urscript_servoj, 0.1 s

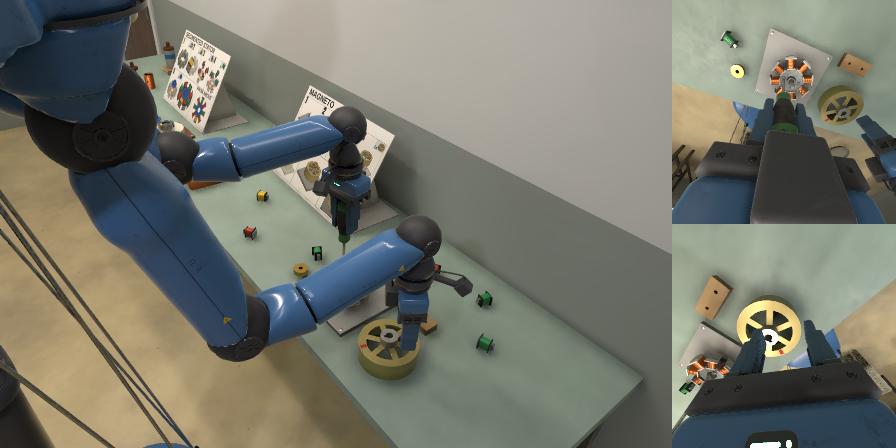R joints 20 11 94 0 -105 -150, 475 -362 113, 0 0 -100, -77 -63 1, 55. L joints -36 44 58 0 -102 33, 563 -134 209, 0 0 -100, -6 -100 0, 30. Torso joints 795. Base. Camera -109 -683 836, 62 53 -59, 65 -76 1
servoj([0.3529, 0.1906, 1.6428, -0.0064, -1.8355, -2.6121]) # right
rq_move(107) # right
servoj([-0.6263, 0.7635, 1.0175, 0.0009, -1.7796, 0.5698]) # left
rq_move(174) # left
set_torso([0.795])
set_base([0.000, 0.000, 0.0000])

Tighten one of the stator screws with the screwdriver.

servoj([-0.6243, 0.7631, 1.0180, 0.0006, -1.7794, 1.0120]) # left
rq_move(254) # left
set_base([0.000, 0.000, -0.0001])
